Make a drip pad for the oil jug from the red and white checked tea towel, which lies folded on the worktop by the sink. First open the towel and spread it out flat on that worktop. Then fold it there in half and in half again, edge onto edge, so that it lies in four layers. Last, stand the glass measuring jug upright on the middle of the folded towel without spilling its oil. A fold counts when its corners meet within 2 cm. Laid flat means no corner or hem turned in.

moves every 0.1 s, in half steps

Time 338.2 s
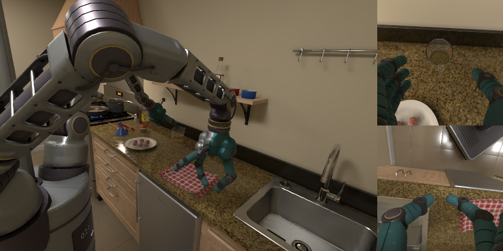C518 R534613423500600500421500561030t500470732i537664707m500528734r463664706e464492342 L467618633549567556575500434164t500598731i537405735m500405735r463405735e387474523

L527538533t500488500i500512500m500512500r500511500
L537552542r500512500
L536554546500498500500t500499501i500500501m500500501r500499500
L534552545t500505500i500501500m500501500r500501500
L533548543t500501500i500502500m500502500r500502500
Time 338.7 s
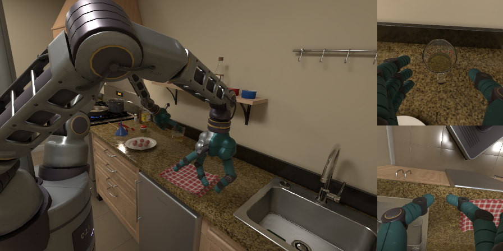C518 R534613423500600500421500561030t500470732i537664707m500528734r463664706e464491342 L476631643548568555576500435149t500591732i537413735m500413735r463412735e396485535

L534548541t500496500i500503500
L533546539t500497500i500499500m500499500r500501500
L530542536t500493501i500502500m500502500r500502500
L527536533t500498500i500502500m500501500r500501500
L520528527t500498500i500501500m500501500
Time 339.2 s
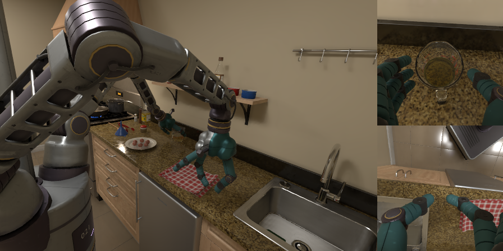C518 R534613423500600500421500561030t500470732i537664707m500528734r463664706e464491342 L484643653548568555576500434141t500586732i537416735m500417735r463417735e404498545

L516522522t500494500i500503500m500503500r500504500
L509510512t500499500i500501500m500501500r500501500
Lt500496500i500503500m500503500r500503500
Lt500502500i500499500m500499500r500498500
hold
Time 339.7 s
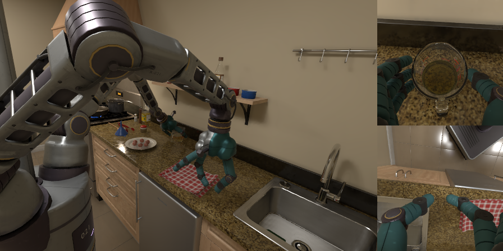C518 R534613423500600500421500561030t500470732i537664707m500528734r463664706e464491342 L487647656549567556576500435136t500584732i537418735m500419735r463419735e407502547

hold
hold
hold
L496496500
hold
hold
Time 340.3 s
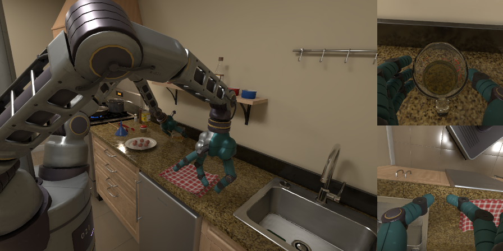C518 R534613423500600500421500561030t500470732i537664707m500528734r463664706e464491342 L487647657548567556576500435139t500585732i537417735m500418735r463417735e407502547

hold
L497496499t500494500i500504500m500505500r500505500
hold
Li500504500r500505500
Lt500498500i500505500m500505500r500505500
Lm500505500r500505500
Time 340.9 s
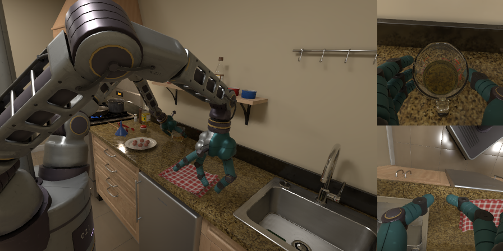C518 R534613423500600500421500561030t500470732i537664707m500528734r463664706e464491342 L486647657548567556576500435129t500580732i537422735m500423735r463423735e407502547

Lt500499500i500505500m500505500r500505500
Lt500497500i500505500m500505500r500505500
Lt500496500i500505500m500505500r500505500
Lt500496500i500505500m500505500r500505500
Lt500496500i500505500m500505500r500505500
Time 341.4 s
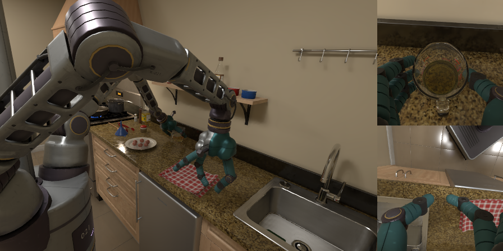C518 R534613423500600500421500561030t500470732i537664707m500528734r463664706e464491342 L486647657548567556576500435118t500577732i537429735m500430735r463430735e407502547

Lt500496500i500505500m500505500r500505500
Li500505500m500505500r500505500
Lt500496500i500505500m500505500r500505500
Lt500496500i500505500m500505500r500505500
Lt500496500i500505500m500505500r500505500
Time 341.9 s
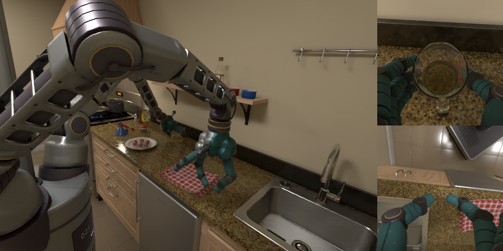C518 R534613423500600500421500561030t500470732i537664707m500528734r463664706e464491342 L486647657548567556576500435107t500572732i537436735m500437735r463437735e407502547

Lt500495500i500505500m500499500r500505500
Lt500495500i500505500m500499500r500505500
Lt500500499i500505500r500505500
Lt500501500i500501500r500505500
Lr500505500
Lt500494500i500502500m500503500r500501500
Lt500484499i500508499m500508499r500506499
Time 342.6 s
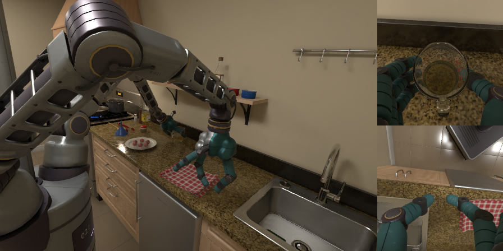C518 R534613423500600500421500561030t500470732i537664707m500528734r463664706e464491342 L486647657548567556576500435105t500570732i537440735m500437735r463444735e407502547

Lt500474497i500513498m500512499r500511498
Lt500474497i500514498m500513499r500514498
Lt500473496i500516498m500515499r500515498
Lr500516498
Lm500515498
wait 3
L499494496
hold
hold
L498462494
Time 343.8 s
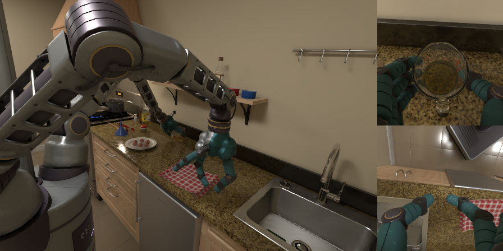C518 R534613423500600500421500561030t500470732i537664707m500528734r463664706e464491342 L487647657548567556576500435100t500567732i537442735m500438735r463445735e407502547

L499434492
L503418480502504499500
L504428460500510500500
L506454442500514500500
L509474433499516498500
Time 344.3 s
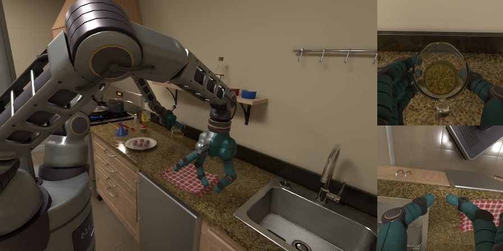C518 R533613423500600500421500561030t500470732i537664707m500528734r463664706e464491342 L488634648551567553571501430100t500567732i537442735m500438735r463445735e401492541

L517490424499518498500
L511492426499518498500e474492499
L513492420499520498500
L510490422497520499500
L515490420497520499500
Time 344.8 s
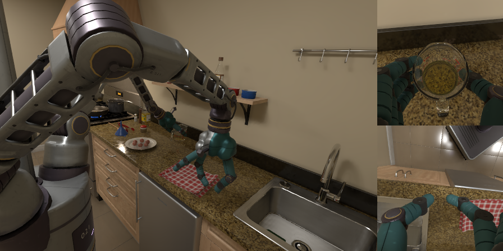C518 R534613423500600500421500561030t500470732i537664707m500528734r463664706e464492342 L491634630559567545560500420100t500567732i537442735m500438735r463445735e396488538

L514490422497520499500
L513492420497520499500
L510492422498518501500
L511492421500518500500e488494496
L513492420499520498500e487496500
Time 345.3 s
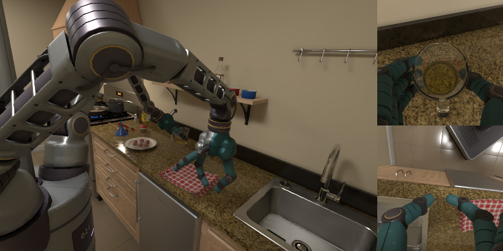C518 R534613423500600500421500561030t500470732i537664707m500528734r463664706e464492342 L494634611565567536547501412100t500567732i537442735m500438735r463445735e393483534

L512492423497520499500e489498500
L512492423497520499500e494496496
L512492423497520499500e496498495
L513492420497520499500e497498497
L512492423498518501500e499496496
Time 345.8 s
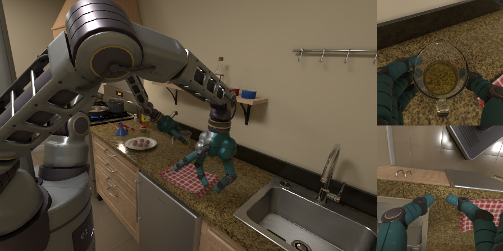C518 R534613423500600500421500561030t500470732i537664707m500528734r463664706e464492342 L498634592570567524532500405100t500567732i537442735m500438735r463445735e391481532

L511492421498518501500e499498496
L513490420500520500500
L513492420499520498500
L512490423499520498500
L510494424498518501500
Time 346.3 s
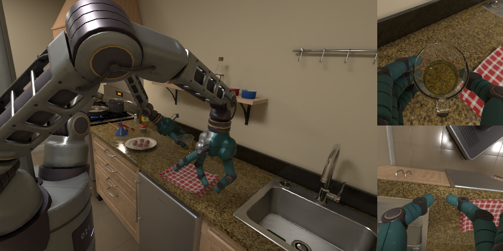C518 R534613423500600500421500561030t500470732i537664707m500528734r463664706e464492342 L501633573573567513517501401100t500567732i537442735m500438735r463445735e391479529

L511492426498518501500
L512492423498518501500
L512492423497520499500
L511492421497520499500
L510492424500518500500
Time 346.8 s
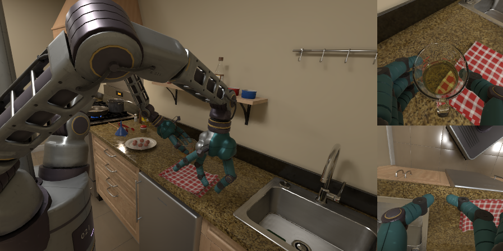C518 R534613423500600500421500561030t500470732i537664707m500528734r463664706e464491342 L505633554574567502502500400100t500567732i537442735m500438735r463445735e392477527

L510492424500518500500e503504503
L512492423498520501500
L511492426498518501500
L511492426497518499500
L511492421499520498500
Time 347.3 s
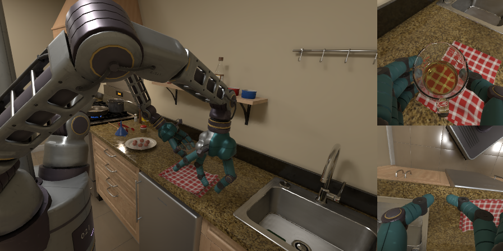C518 R534613423500600500421500561030t500470732i537664707m500528734r463664706e464491342 L508633535573567490487500401100t500567732i537442735m500438735r463445735e393477526

L510492424499520498500
L510492424500518500500
L511494426498518501500
L511494426498518501500
L508506442498514501500
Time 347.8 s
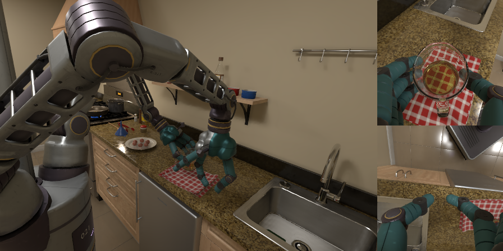C518 R534613423500600500421500561030t500470732i537664707m500528734r463664706e464491342 L512633516571567479471500404100t500567732i537442735m500438735r463445735e396477526

L505520456500510500500
L500530477500506500500
L498530490e518536536
L496516500e509526524
hold
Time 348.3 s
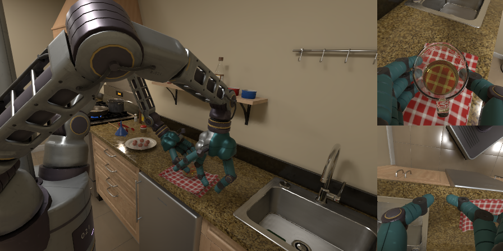C518 R534613423500600500421500561030t500470732i537664707m500528734r463664706e464491342 L513641512570567476468500405100t500567732i537442735m500438735r463445735e400483532

hold
L496490495500500500500
hold
L497496499
L496500500
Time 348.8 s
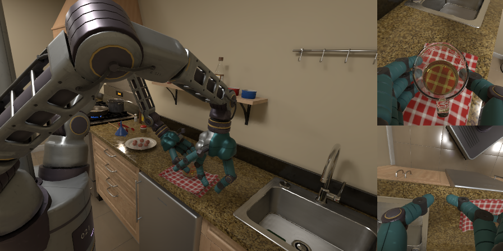C518 R534613423500600500421500561030t500470732i537664707m500528734r463664706e464491342 L512641512570567476468500405100t500567732i537442735m500438735r463445735e400483532

L496504500
L495504498
L497504497
L497502497
L497504497
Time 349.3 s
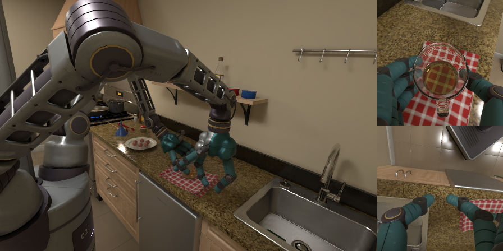C518 R534613423500600500421500561030t500470732i537664707m500528734r463664706e464491342 L512644512570567476468500405100t500567732i537442735m500438735r463445735e402485534

L495504498
L495504498
L496502500
L496504500
L495504498
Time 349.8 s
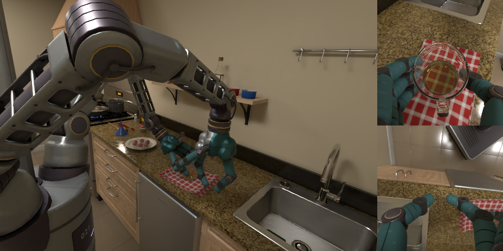C518 R534613423500600500421500561030t500470732i537664707m500528734r463664706e464491342 L512647512570567476468500405100t500567732i537442735m500438735r463445735e403487535

L495502498
L496492500
L497492497
hold
L499494496
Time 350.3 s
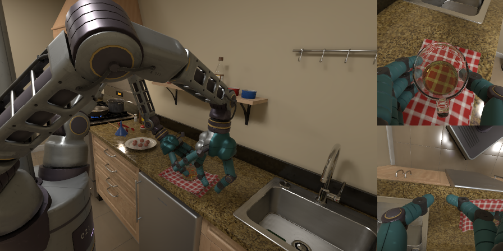C518 R534613423500600500421500561030t500470732i537664707m500528734r463664706e464491342 L512646512570567476468500405100t500567732i537442735m500438735r463445735e403487535

hold
hold
L499496496t500480498i500511499m500511499r500511498
Lt500493500i500504500m500504500r500504500
Lt500501500i500499500m500499500r500499500
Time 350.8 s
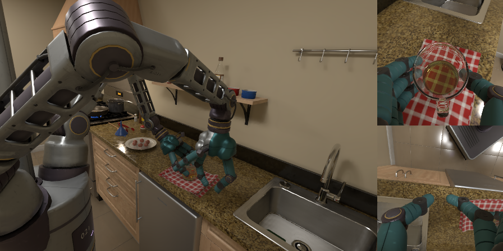C518 R534613423500600500421500561030t500470732i537664707m500528734r463664706e464491342 L512647512570567476468500405101t500568732i537441735m500438735r463444735e403487535

Lt500501500i500499500m500499500r500499500
Lt500501500i500498500m500498500r500498500
L497496499t500502500i500498500m500498500r500498500
Lt500505500i500493500m500494500r500493500
Lt500512500i500486500m500489500r500482500
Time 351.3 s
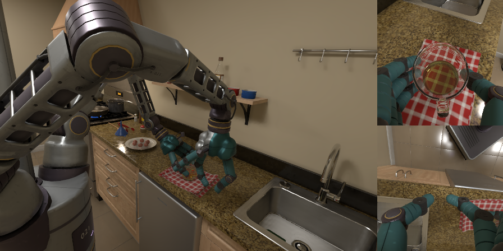C518 R534613423500600500421500561030t500470732i537664707m500528734r463664706e464491342 L512646512570567476468500405110t500572732i537436735m500433735r463439735e403487535

Lt500516500i500482500m500485500r500479500
Lt500518500i500481500m500483500r500479500
Lt500514499i500485499m500486499r500485499
Lt500507499
Lt500502500m500496500
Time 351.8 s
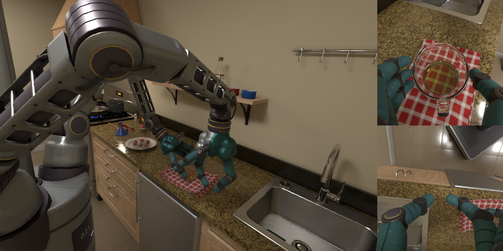C518 R534613423500600500421500561030t500470732i537664707m500528734r463664706e464491342 L512646512570567476468500405149t500591732i537413734m500413734r463413734e403487535

Li500498500
hold
hold
hold
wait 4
L497498499
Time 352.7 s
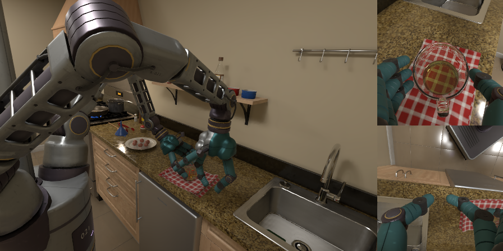C518 R534613423500600500421500561030t500470732i537664707m500528734r463664706e464491342 L512646512570567476468500405150t500591732i537412734m500412735r463413734e403487535

hold
hold
hold
L474472505t500505500i500495500m500495500r500494500
L449448512t500510500i500490500m500490500r500489500
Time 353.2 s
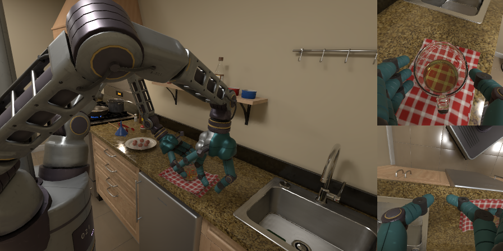C518 R534613423500600500421500561030t500470732i537664707m500528734r463664706e464491342 L509644513570567476468500405155t500593732i537410735m500410735r463410734e402486535

L431430521
L432432519
L437434519
L440432518
L444428516
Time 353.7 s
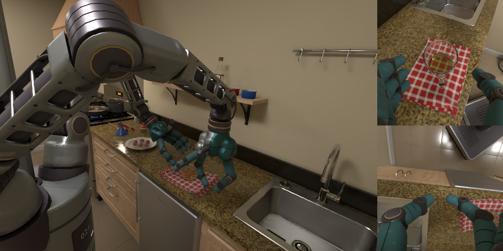C518 R534613423500600500421499561030t500470732i537664707m500528734r463664706e464492342 L494627519571567477469501405169t500600732i537402734m500402735r463402734e388471519

L448424515
L453420511
L457416511
L461414510
L462414512
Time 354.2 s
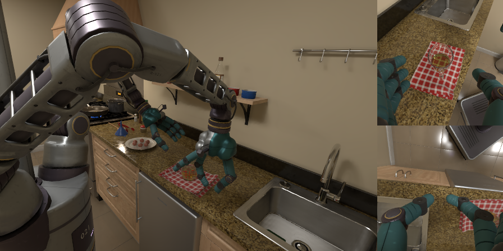C518 R534613423499600500421499561030t500470732i537664707m500528734r463664706e464492343 L483608522570567477469501405170t500601732i537402734m500402735r463402734e378459497

L462414512
L464420511
L474446505e493488458
L489476500
hold
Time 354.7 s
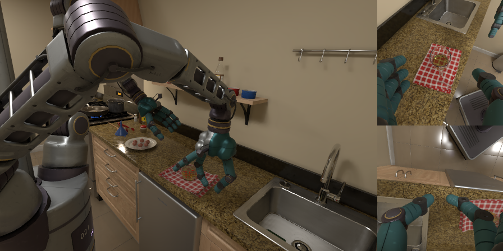C518 R533613423500600500421500561030t500470732i537664707m500528734r463664706e464492343 L477595524570567477468500405170t500601732i537402734m500402735r463402734e373454482

hold
hold
hold
hold
hold
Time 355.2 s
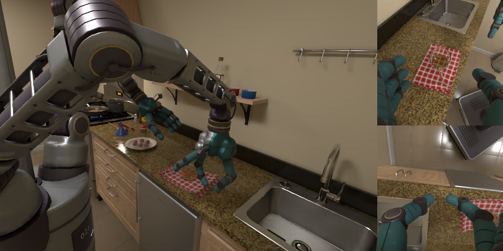C518 R533613423500600500421500561030t500470732i537664707m500528734r463664706e464492343 L477595524570567476468500405170t500601732i537402734m500402735r463402734e373454483

hold
hold
hold
hold
hold
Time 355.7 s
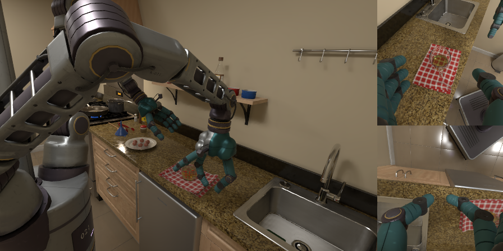C518 R534613423500600500421500561030t500470732i537664707m500528734r463664706e464492343 L477595524570567476468500405170t500601732i537402734m500402735r463402734e373454483

hold
hold
hold
hold
hold
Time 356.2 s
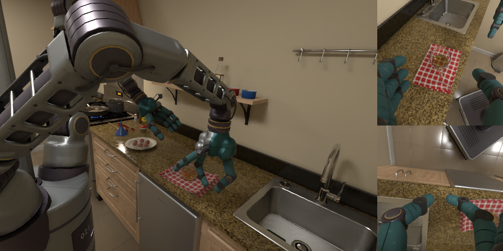C518 R534613423500600500421500561030t500470732i537664707m500528734r463664706e464492343 L477595524570567476468500405170t500601732i537402734m500402735r463402734e373454483

done
